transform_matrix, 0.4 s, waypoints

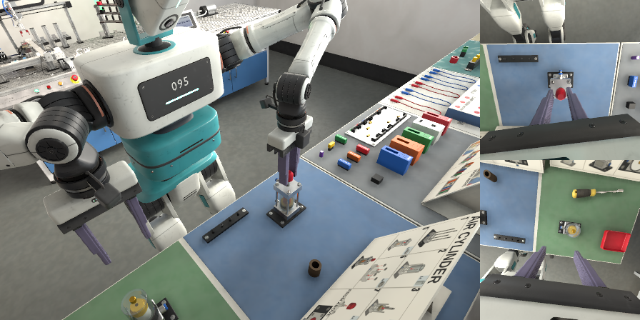R 304 -288 233, 0 0 -100, -8 -100 0, 71. L 382 134 159, 1 0 -100, -6 100 0, 33. Base. Camera 696 -318 684, -57 51 -65, 71 70 -7
right matrix: 0.997 -0.083 0.000 0.304 -0.083 -0.997 0.000 -0.288 0.000 0.000 -1.000 0.233; gripper: 0.071
left matrix: -0.998 -0.055 0.006 0.382 -0.055 0.998 0.001 0.134 -0.006 0.000 -1.000 0.159; gripper: 0.033
base: 0.000 0.000 0.000

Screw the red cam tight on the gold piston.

right matrix: 0.997 -0.080 -0.002 0.304 -0.080 -0.997 0.002 -0.289 -0.002 -0.002 -1.000 0.234
left matrix: -0.999 -0.053 0.006 0.382 -0.053 0.999 0.001 0.134 -0.006 0.000 -1.000 0.158; gripper: 0.000
base: 0.000 0.000 -0.001
